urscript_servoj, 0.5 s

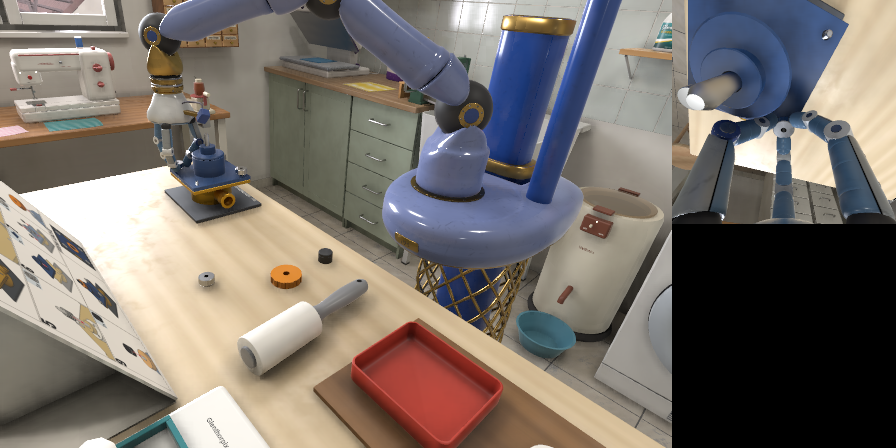R joints 39 49 -5 64 4 67 -35, 498 -397 85, 0 0 -100, 99 -16 0, 19, tips 0 -17 146, 15 8 147, -16 9 147. Torso joints 558. Base. Camera 801 448 410, -60 -64 -48, -75 65 6
servoj([0.6877, 0.8619, -0.0908, 1.1131, 0.0699, 1.1688, -0.6170])
rq_move(222)
set_thumb([0.000, -0.017, 0.146])
set_index([0.015, 0.008, 0.147])
set_middle([-0.016, 0.009, 0.147])
set_torso([0.558])
set_base([0.000, 0.000, 0.0000])

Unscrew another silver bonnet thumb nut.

servoj([0.6930, 0.8616, -0.0808, 1.1115, 0.0615, 1.1706, -0.6589])
rq_move(249)
set_thumb([0.000, -0.003, 0.139])
set_index([-0.004, -0.002, 0.136])
set_middle([0.003, -0.002, 0.135])
